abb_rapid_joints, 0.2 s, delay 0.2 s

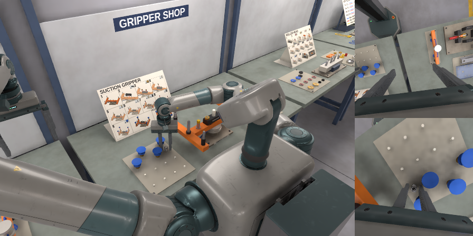R joints 85 22 -92 96 -95 87 -71, 604 -55 23, 0 -1 -100, 57 82 -1, 34. L joints -23 131 31 88 127 -92 18, 544 472 375, 0 0 -100, 0 100 0, 128. Torso joints 681. Base. Camera -194 397 887, 67 -44 -59, -56 -83 -2
T_ROB_R: MoveAbsJ [85.2,21.9,-91.8,96.1,-95.0,87.2,-71.2], vmax, fine, tool0;
T_ROB_R: g_MoveTo 33.7;
T_ROB_L: MoveAbsJ [-23.0,131.3,31.0,87.8,127.3,-92.3,18.2], vmax, fine, tool0;
T_ROB_L: g_MoveTo 128.0;
Set_torso [681.5];
Set_base [0.0,0.0,0.0];

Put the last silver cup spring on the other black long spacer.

T_ROB_R: MoveAbsJ [85.1,22.3,-91.7,96.4,-95.1,86.8,-71.3], vmax, fine, tool0;
T_ROB_R: g_MoveTo 6.3;
Set_base [0.0,0.1,0.0];
